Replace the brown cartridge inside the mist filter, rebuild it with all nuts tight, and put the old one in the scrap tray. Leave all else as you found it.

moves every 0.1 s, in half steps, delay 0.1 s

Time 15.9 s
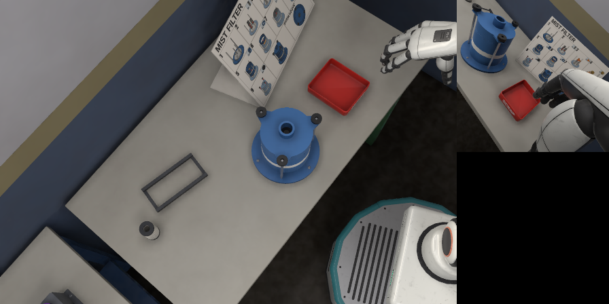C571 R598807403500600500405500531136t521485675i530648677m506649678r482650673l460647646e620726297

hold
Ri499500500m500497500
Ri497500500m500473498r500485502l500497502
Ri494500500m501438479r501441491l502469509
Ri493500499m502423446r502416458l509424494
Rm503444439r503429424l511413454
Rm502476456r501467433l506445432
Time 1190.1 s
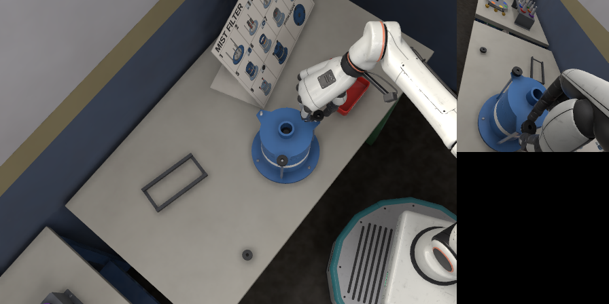C571 R531808376500600500404500471012t522543676i522587678m510564589r485560579l469560572e611744302

hold
R500500500
R498502499
R497502497
hold
R499500498
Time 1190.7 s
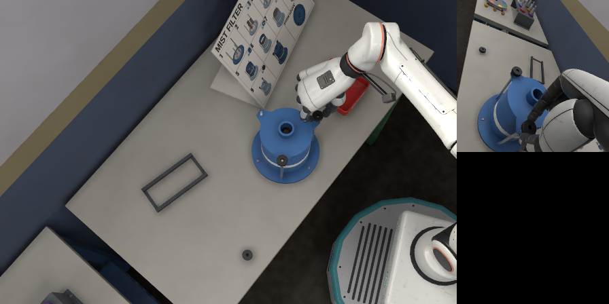C571 R530808375500600500404500471012t522543676i522587678m510564589r485560579l469560572e611744302

hold
hold
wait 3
R502502501
hold
R500504500
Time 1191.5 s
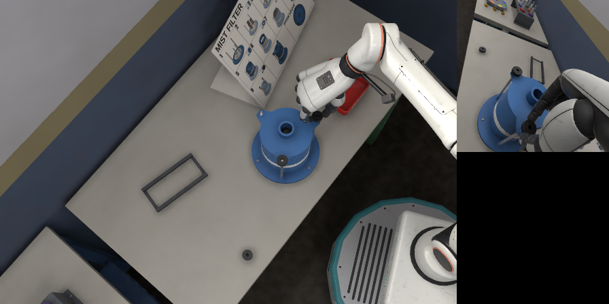C571 R530809376500600500404500471012t522543676i522587678m510564589r485560579l469560572e611744302

R501504498
R501504498
R501502498
R501504498
R502504501
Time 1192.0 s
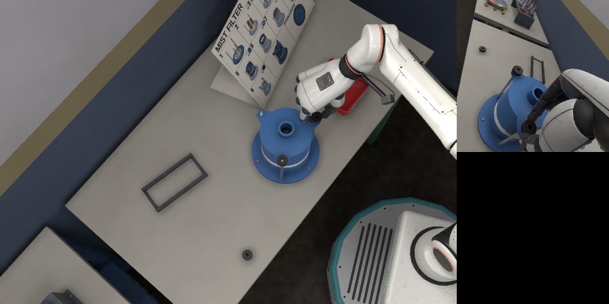C571 R530810375500600500404500471012t522543676i522588678m510564589r485560579l469560572e611744302

R502502501
R502504501
hold
R501504498
R502504499
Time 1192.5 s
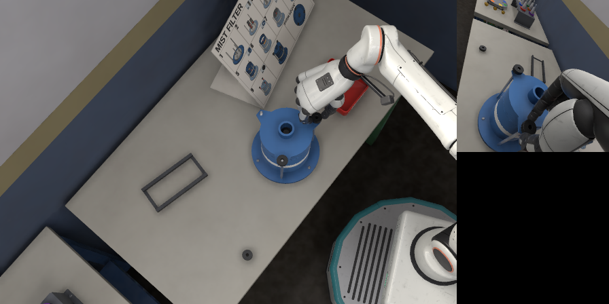C571 R530811375500600500404500471012t522543676i522588678m510564589r485560579l469560572e611745302

R502504499
R502504501
R502498501
hold
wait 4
R502500499500504500500
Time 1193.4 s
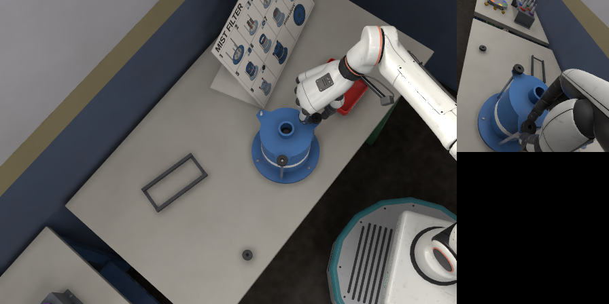C571 R530811375500600500404500471012t522543676i522588678m510564589r485560579l469560572e611745302

R502500499502514501500
R504500501502524501500
R504502501500528500500
R504502501501528498500
R504500501501528498500
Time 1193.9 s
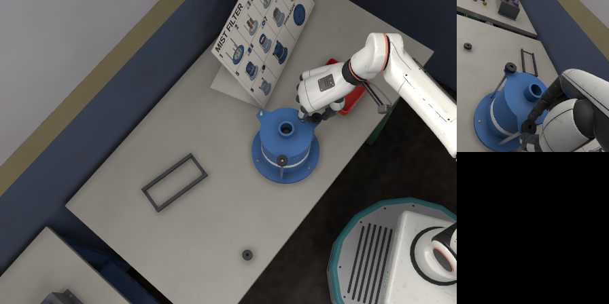C571 R530811375500600499400500491011t521543676i522588678m510564589r485560579l469560572e614744296

R504500501502528501500
R504502501502528501500
R504502501502526501500
R504500501502526499500
R504500501502524499500
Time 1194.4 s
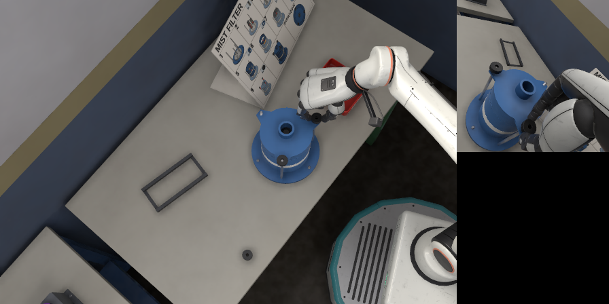C571 R530811376500600499401500516011t522544676i522588678m510564589r485560579l469560572e618743289

hold
R504500499500504500500
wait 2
R504500501t501505499i501495499m500500501r500500501l500500501
Rt500497500i500503500m500500503r500499502l500499502
Rt499495500i501504500m500499504r500499503l501499503
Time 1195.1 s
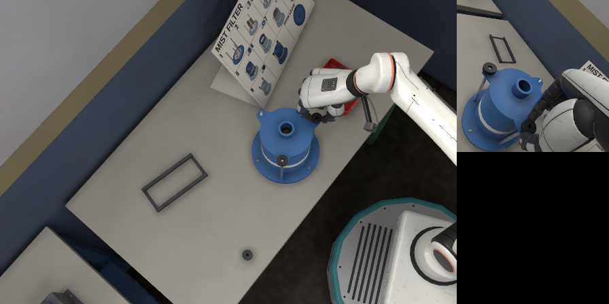C571 R530811376500600500403500522012t522543676i522589679m510564589r485560580l468560573e619743288

Rt493497500i507502500m500499504r500499503l501499503
Rt485501500i513498500m500500503r500499503
Rt482507500i517493500m500500503r500500503l501500502
Rt486509500i512491500r500500502
Rt495509500i505491499m500500502r500500502l501500502
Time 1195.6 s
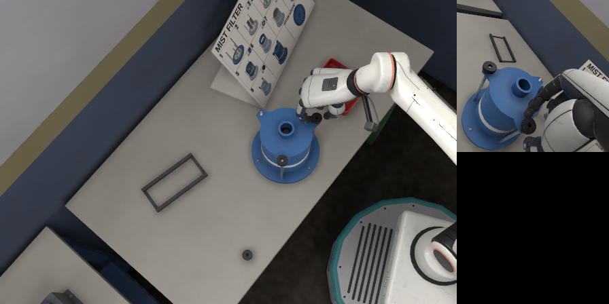C571 R530812376500600500403500522011t505544676i538588679m510563595r486559585l469558577e619743288

Rt503510499i498491498
Rt507510499i494490498m500500501
Rt508505500i495492498m500500501r500500501
Ri495493498l500500501
R502500501t509503499i495494497m500500501
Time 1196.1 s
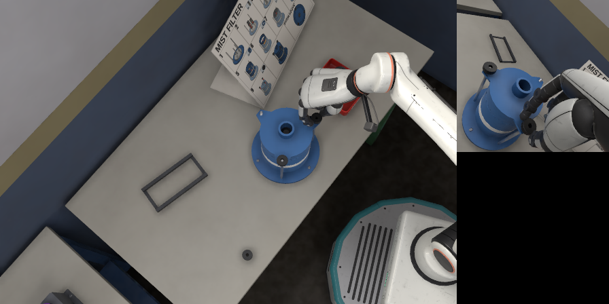C571 R530811376500600500403500522000t505551676i538582679m510563597r486559587l470558578e619743288

Rt509503498i493495497
Rt511503498i493495497
Rt511504498i492494497m500500501r500500501
Rt511505498i492493497
Rt511506498i493492497
